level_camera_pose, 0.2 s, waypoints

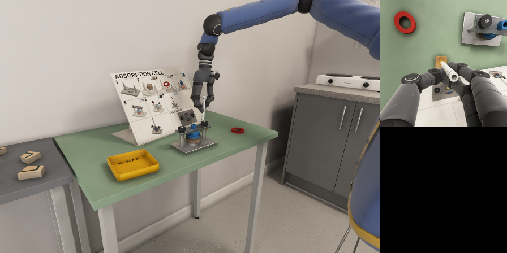R 60 254 1001, -4 98 -17, -78 -14 -61, 0, tips 0 -4 173, 15 17 179, -15 -1 173. Base. Camera 359, 0 33 94, 100 -1 0
R515563500496598483422486439000t500500500i500500500m500500500 B500500500

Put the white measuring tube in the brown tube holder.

R515564500496598483422486439000t500526483i500470485m500484491
